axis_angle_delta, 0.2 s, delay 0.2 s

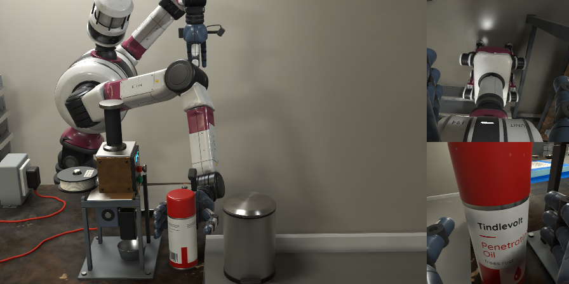R 454 -776 93, -23 -97 0, -97 23 0, 102, tips 0 -61 145, 23 59 147, 0 59 147, -23 59 147. L 460 -13 292, 0 0 -100, 0 -100 0, 126, tips 0 76 145, 23 -74 147, 0 -74 147, -23 -74 147. Camera 564 -2130 761, -2 95 -33, 100 2 -2

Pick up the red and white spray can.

right position: -0.2 0.0 0.0; gripper: 8.9; thumb: 0.0 0.5 0.0; index: 0.0 -0.8 0.0; middle: 0.0 -0.8 0.0; ring: 0.0 -0.8 0.0
left position: 0.0 0.0 0.0
